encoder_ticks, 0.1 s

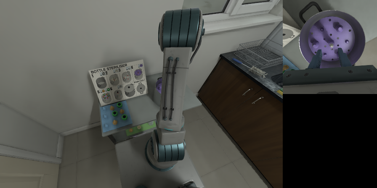R joints 14 25 -20 115 13 42 -14, 448 -227 198, 1 0 -100, -48 -88 -1, 42. Torso joints 557. Base. Head -18 52. Camera -5 126 781, 58 -19 -79, -31 -95 0
2203,2335,1815,3352,2200,2528,1891,42,557,0,0,2048,1842,2644

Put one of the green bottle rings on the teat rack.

2147,2282,1812,3397,2174,2532,1941,48,557,0,0,2048,1841,2644
